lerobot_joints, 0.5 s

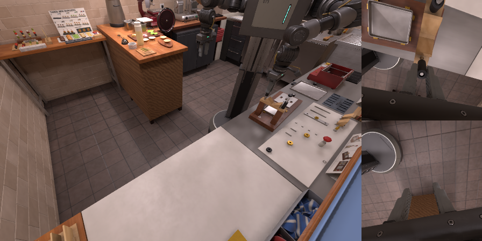R joints 113 53 -112 124 -79 9 96, 432 -350 1182, 0 0 -100, 89 -45 0, 42. L joints 98 9 -116 87 -66 9 51, 548 97 1085, 0 0 -100, 89 -46 0, 17. Torso joints 935. Base. Camera 1437 -86 1580, -65 -27 -71, -39 92 0
{"right_j1.pos": 112.5, "right_j2.pos": 53.4, "right_j3.pos": -112.2, "right_j4.pos": 124.4, "right_j5.pos": -79.3, "right_j6.pos": 8.8, "right_j7.pos": 95.7, "right_grip.pos": 38, "left_j1.pos": 97.8, "left_j2.pos": 9.1, "left_j3.pos": -115.7, "left_j4.pos": 86.7, "left_j5.pos": -66.0, "left_j6.pos": 9.2, "left_j7.pos": 50.5, "left_grip.pos": 15, "t1.pos": 934.9, "forward.pos": 0.0, "left.pos": 0.0, "turn_left.pos": 0.0}

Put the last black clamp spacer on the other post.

{"right_j1.pos": 112.5, "right_j2.pos": 53.4, "right_j3.pos": -112.2, "right_j4.pos": 124.3, "right_j5.pos": -79.3, "right_j6.pos": 8.8, "right_j7.pos": 95.7, "right_grip.pos": 38, "left_j1.pos": 94.7, "left_j2.pos": 8.7, "left_j3.pos": -116.7, "left_j4.pos": 84.8, "left_j5.pos": -64.3, "left_j6.pos": 7.0, "left_j7.pos": 49.4, "left_grip.pos": 0, "t1.pos": 934.9, "forward.pos": 0.0, "left.pos": 0.0, "turn_left.pos": 0.0}
